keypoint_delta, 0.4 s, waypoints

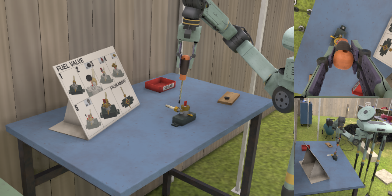R 162 364 1375, -7 100 0, -97 -7 22, 32. Base. Camera 631, 1 35 94, 100 -3 0

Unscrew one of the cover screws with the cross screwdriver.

R494501515484498506547504496 B500500500
